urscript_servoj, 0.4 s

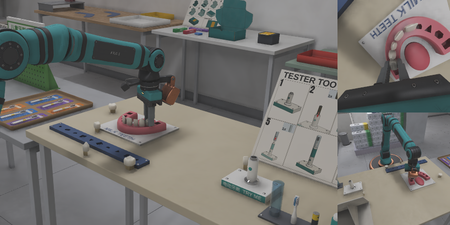R joints -17 21 85 -1 74 24, 822 233 848, 0 -1 -100, 11 99 -1, 21. Camera 93 -993 1404, 52 78 -34, 84 -54 2
servoj([-0.3004, 0.3608, 1.4826, -0.0099, 1.2941, 0.4121])
rq_move(207)

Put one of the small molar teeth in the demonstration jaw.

rq_move(172)
